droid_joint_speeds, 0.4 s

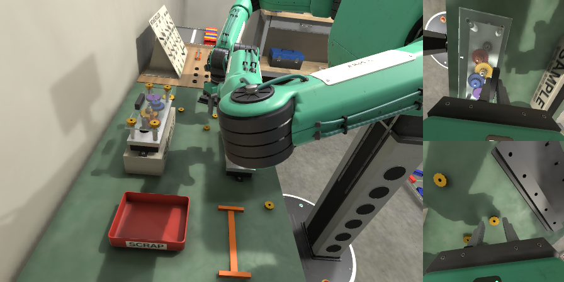R joints 81 45 -115 114 70 -65 -57, 468 -203 40, 0 0 -100, -75 -67 0, 41. L joints 74 21 -96 115 71 -86 6, 425 3 122, 0 0 -100, 100 1 0, 13. Torso joints 708. Base. Camera 519 657 552, -5 -79 -62, -99 -2 10

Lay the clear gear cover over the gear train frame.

[0.00, 0.00, 0.00, 0.00, 0.00, 0.00, 0.00, 0.63, -0.02, -0.01, -0.01, -0.01, -0.01, 0.01, -0.01, 1.00, 0.000, 0.000, 0.000, 0.000]
